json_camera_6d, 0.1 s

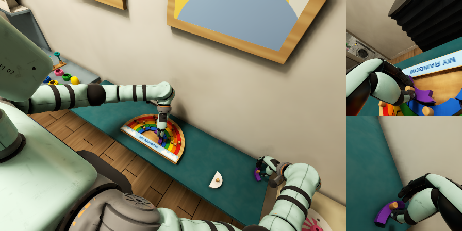R 381 236 713, -8 65 76, -5 -76 64, 26, tips 13 20 105, 20 58 106, 6 59 106. L -62 87 786, -10 67 73, -5 -74 67, 5, tips 14 -29 104, 20 -46 105, 6 -46 105. Base. Camera 707, 8 -65 -76
{"right": {"position": [0.381, 0.236, 0.713], "rotation": [-0.996, -0.013, -0.090, -0.048, -0.763, 0.644], "gripper": 0.026, "thumb": [0.013, 0.020, 0.105], "index": [0.020, 0.058, 0.106], "middle": [0.006, 0.059, 0.106]}, "left": {"position": [-0.062, 0.087, 0.786], "rotation": [-0.994, -0.032, -0.104, -0.047, -0.737, 0.674], "gripper": 0.005, "thumb": [0.014, -0.029, 0.104], "index": [0.020, -0.046, 0.105], "middle": [0.006, -0.046, 0.105]}, "base": [0.000, 0.000, 0.000]}

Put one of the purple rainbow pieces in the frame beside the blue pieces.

{"right": {"position": [0.381, 0.236, 0.712], "rotation": [-0.996, -0.013, -0.090, -0.048, -0.763, 0.644], "gripper": 0.026, "thumb": [0.013, 0.020, 0.105], "index": [0.020, 0.058, 0.106], "middle": [0.006, 0.060, 0.106]}, "left": {"position": [-0.061, 0.093, 0.792], "rotation": [-0.995, -0.034, -0.093, -0.037, -0.738, 0.674], "gripper": 0.000, "thumb": [0.014, -0.033, 0.103], "index": [0.019, -0.044, 0.104], "middle": [0.005, -0.044, 0.104]}, "base": [0.000, 0.000, 0.000]}
